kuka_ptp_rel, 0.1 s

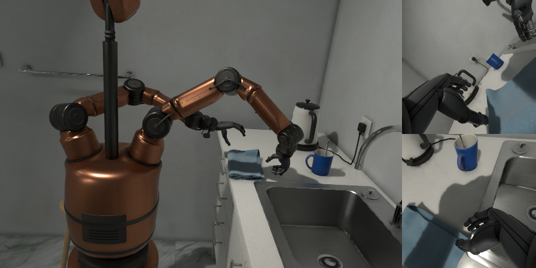R joints 95 29 -27 83 -127 -76 155, -27 -636 989, 64 52 -57, 1 -75 -67, 29, tips 12 19 104, 17 60 105, 3 60 105, -10 60 102. L joints -38 91 54 82 15 -29 -82, 185 -518 1007, 6 -61 -79, -7 79 -61, 66, tips 12 0 105, 18 -78 105, 4 -79 105, -10 -79 102. Torso joints 132. Camera -1311 -255 1590, 93 -6 -35, -4 -100 7

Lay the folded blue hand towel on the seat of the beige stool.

R: PTP_REL {A1 0.00, A2 -0.35, A3 0.27, A4 0.25, A5 -0.24, A6 0.18, A7 -2.42}
R: GRIP(33.5)
R: SET_thumb({thumb_x 0.0, thumb_y -5.6, thumb_z 0.0})
R: SET_index({index_x 0.0, index_y 5.5, index_z 0.0})
R: SET_middle({middle_x -0.1, middle_y 4.7, middle_z -0.3})
R: SET_ring({ring_x 0.0, ring_y 5.5, ring_z 0.0})
L: PTP_REL {A1 0.31, A2 0.14, A3 0.08, A4 0.50, A5 -0.41, A6 -0.33, A7 0.12}
L: GRIP(69.1)
L: SET_thumb({thumb_x -0.1, thumb_y 3.8, thumb_z 0.0})
L: SET_index({index_x 0.0, index_y -2.9, index_z 0.0})
L: SET_middle({middle_x 0.0, middle_y -2.9, middle_z 0.0})
L: SET_ring({ring_x -0.1, ring_y -3.4, ring_z 0.2})
